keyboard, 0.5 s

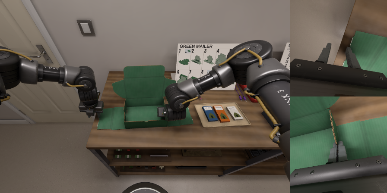R 114 592 408, -4 82 57, 100 0 6, 2. L -292 608 390, -19 98 6, 98 19 7, 42. Base. Head 0 49. Camera 626, 0 75 66, 100 0 0

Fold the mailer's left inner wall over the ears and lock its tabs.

R> d1 x2 L> d6 r9 w1 i2 l13 z2
